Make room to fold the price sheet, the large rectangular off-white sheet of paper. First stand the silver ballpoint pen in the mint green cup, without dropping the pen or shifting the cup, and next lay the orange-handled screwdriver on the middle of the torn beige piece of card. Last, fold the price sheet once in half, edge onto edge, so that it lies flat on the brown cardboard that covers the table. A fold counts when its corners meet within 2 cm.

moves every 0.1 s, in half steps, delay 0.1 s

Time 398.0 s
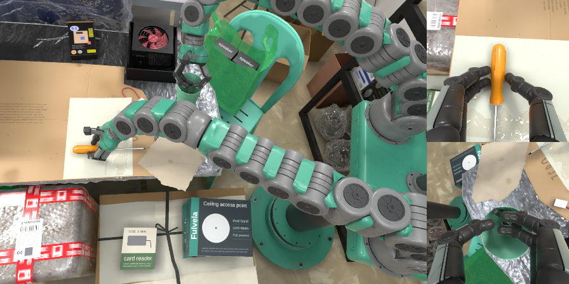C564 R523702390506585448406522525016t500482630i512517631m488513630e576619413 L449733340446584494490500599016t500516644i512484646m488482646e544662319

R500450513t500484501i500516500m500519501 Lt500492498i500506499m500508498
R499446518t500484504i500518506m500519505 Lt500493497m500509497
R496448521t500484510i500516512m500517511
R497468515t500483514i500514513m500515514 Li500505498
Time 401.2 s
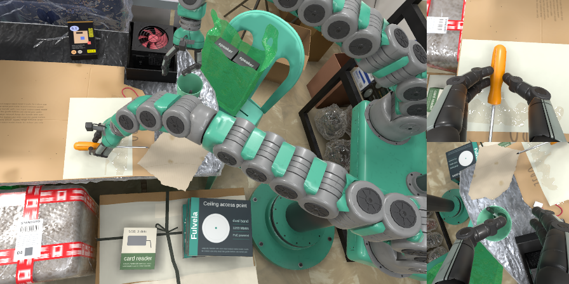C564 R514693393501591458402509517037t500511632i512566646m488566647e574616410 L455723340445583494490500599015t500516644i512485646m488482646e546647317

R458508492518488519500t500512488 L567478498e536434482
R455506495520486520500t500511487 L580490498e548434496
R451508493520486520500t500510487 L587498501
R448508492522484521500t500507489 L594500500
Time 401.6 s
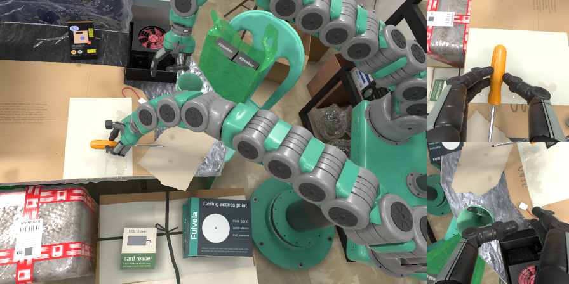C564 R506695392494595469400496508025t500524618i512566646m488566647e571618404 L469721340445583494490500600015t500516644i512485646m488482646e556633317

R447510491523484523500t500504491 L597496500
R443512489525482526500t500502492 L605496504
R440520491525482526500t500500496 L606500503
R438536492525482526500t500498499 L602502501
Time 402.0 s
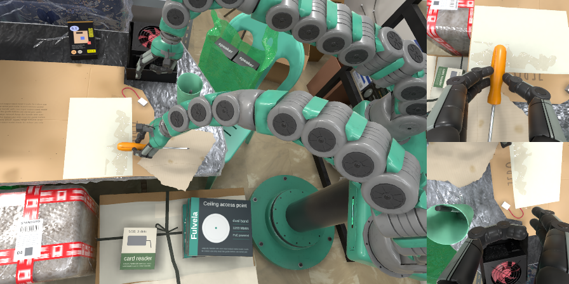C564 R493697391481597483402480494021t500528607i512566646m488566647e569621396 L490721340445583495490500600015t500516644i512485646m488482646e572621325

R443562492523484523500 L590508501
R454588490518488519500t500498500 L575522505
R469600493513494513500t500499498 L552534502
R482600496506498508500 L528544503
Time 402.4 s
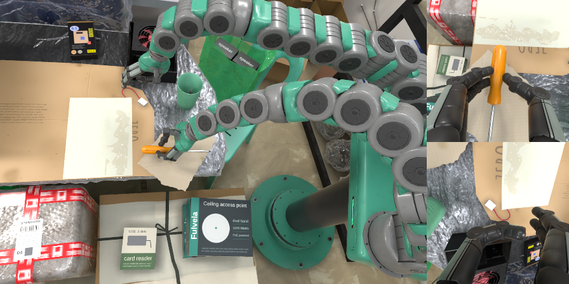C564 R483713389471596493406471482023t500526607i512566646m488566647e565633391 L505724339445583495490500600015t500516644i512485646m488482646e584619333

R491594495t500500497 L508544501
R493584498t500500497 L503538500
R496568498t500501497 L500524500
R499558498t500501497 L500510500
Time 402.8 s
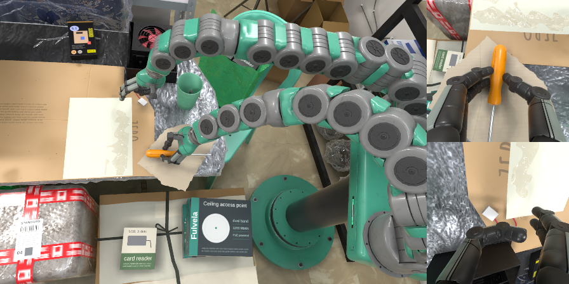C564 R482732389471595494406470482023t500526603i512566646m488566647e563647390 L507732340446584494490500599015t500516644i512485645m488482646e584626333

R497542500t500501497
Rt500500498
R498504501
Rt500499499
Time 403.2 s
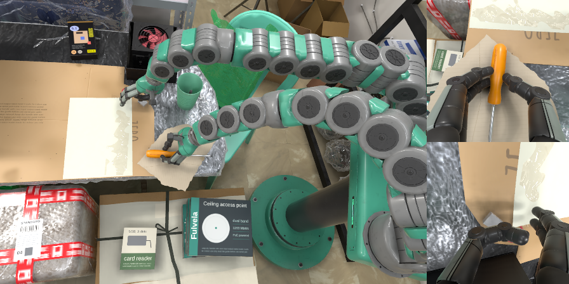C564 R481736389470595494407470482023t500526600i512566646m488566647e563651390 L507732340446584494490500599015t500516644i512485645m488482646e584626333

hold
Rt500500499 Lt500493498i500504499m500508498
R499502498501500494500 Lt500499500i500501500m500501500
R499502498501500492500 Lt500501500i500499500m500499500
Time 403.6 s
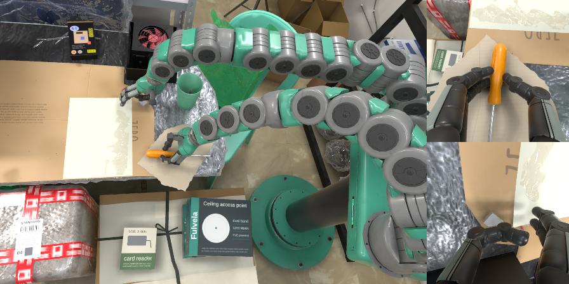C564 R481735389471596494406470482023t500526599i512566646m488566647e563653390 L507732340446584494490500599016t500516644i512485646m488482647e584626333

R502508499501500489500t500500501e490558480 Lt500502500i500498500m500499500
R504510502e492552476 L498498501i500497500m500498500
R503514500502500496500t500501502e496536478 L500494500t500502500i500497500m500497500
R503520500 L500482500t500509500i500491500m500492499
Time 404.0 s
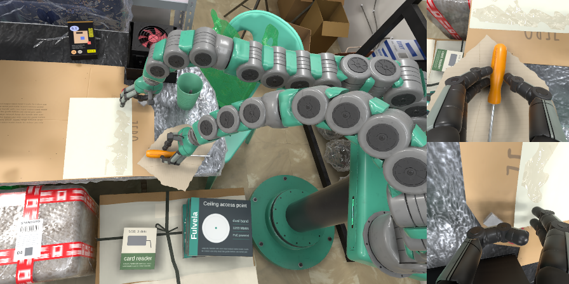C564 R482738389476597495405476482022t500527601i512566646m488566647e561663387 L507731340446584494490500599022t500519645i512482646m488479647e584625333

R502516499t500501502 L499462498t500514501i500485501m500487500
R502510493t500501502 L489442493505498496500t500518501i500481501m500484500
R506504485t500500501 L477434480513496490500t500519500i500480500m500482500e466430460
R512504476t500499498 L463444468520494487500t500519500i500481500m500481500e443436430
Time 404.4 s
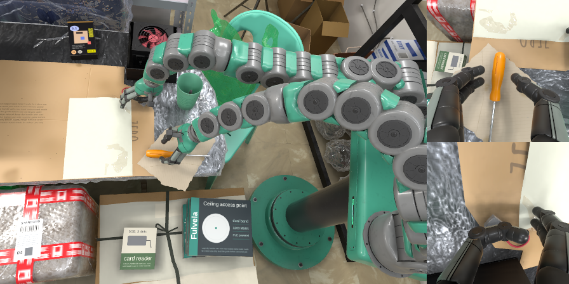C564 R482739387475597495405475482023t500527603i512567646m488567646e561658385 L504720337449586499488494599063t500540645i512461646m488460647e581615330

R512502473t500499497 L449466461528492483500t500517500i500483500m500484500e422454406
R513502472 L443484456531490481500i500489500e409476391
R513504472 L440494453532490480500e413494385
R512502470i500498501m500497501 L441496450532490480500
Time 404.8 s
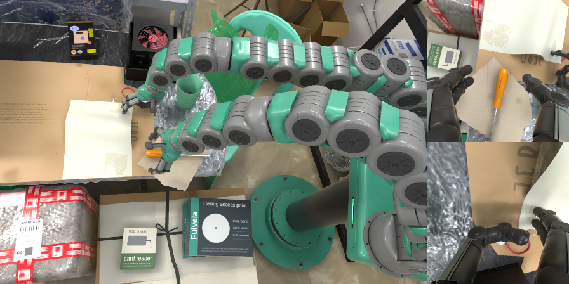C564 R485739382475597495405475482024t500527600i512568646m488568646e561650382 L494717330460591512480478596089t500554646i512448647m488448647e565608309

R511502471 L441494450534490481500
R512502473t500500501m500496501 L442492452534490481500
R512502476t500501502 L442494452534490481500
R510502480500500497500t500501503m500497501 L441496450533490484500
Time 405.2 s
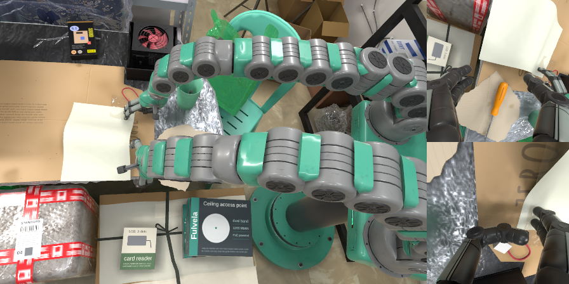C564 R487739377475597495405475482024t500527601i512568646m488567646e562646378 L482715320471591531468461586090t500554646i512447647m488447647e551613287

Ri500497501m500496502 L438498447535490490500
Rt500500499i500494501m500494502 L440504443536488497500
R499502498t500499498i500492502m500492503 L442506442536488507500
Ri500492502m500491502 L442510442534486514500
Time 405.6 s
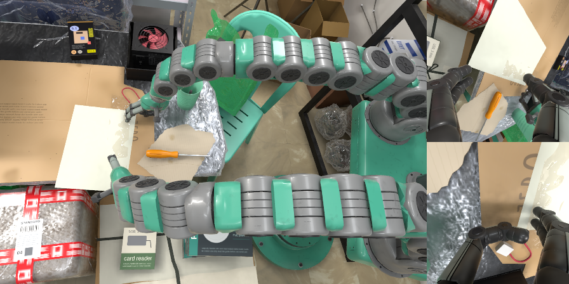C564 R487739375475597495405475482023t500527601i512567646m488567647e562645377 L469715309471582550461442572090t500554646i512447647m488447647e543625270

Rm500490502 L446512443532486518500
Ri500493502 L449518448530486519500
Rt500500501i500494502 L457536458528488519500
Ri500496501m500493501 L465550472521490514500
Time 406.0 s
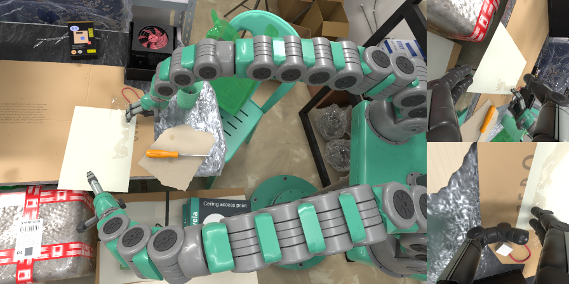C564 R487739375475597495405474482021t500527601i512564647m488564647e562645377 L457720298456564564464423552090t500554646i512447647m488447647e542641259

Rt500501502i500497501m500495501 L478564492512494509500
Rt500501501i500499501m500497501 L492562509
Rt500500498m500498500 L500558516501498502500
L500538513
